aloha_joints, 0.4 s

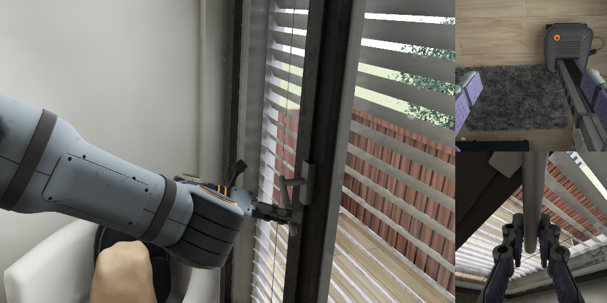R joints -12 61 85 -11 -96 64, 321 -740 236, -24 -94 -25, -75 2 66, 15. L joints 4 146 110 146 -78 11, 402 336 513, 0 0 -100, 0 -100 0, 106. Torso joints 794. Camera -402 -352 662, 90 -30 -33, -31 -95 3
[0.071, 2.555, 1.912, 2.541, -1.358, 0.190, 1.00, -0.215, 1.065, 1.492, -0.194, -1.677, 1.113, 0.14, 0.794]

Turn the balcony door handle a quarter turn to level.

[0.071, 2.554, 1.912, 2.540, -1.358, 0.190, 1.00, -0.200, 1.056, 1.481, -0.281, -1.782, 0.734, 0.00, 0.794]
